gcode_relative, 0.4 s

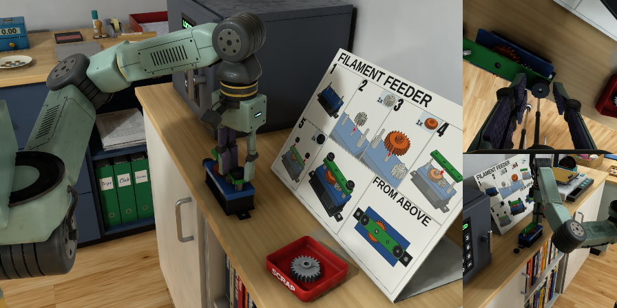R 583 119 961, 1 1 -100, 51 -86 -1, 38. Base. Camera 340 -564 1405, 27 82 -50, 95 -32 0

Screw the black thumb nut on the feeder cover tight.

G91 G1 X0.6 Y-0.8 Z-0.3 A0.0 B-0.1 C10.1 S37.1
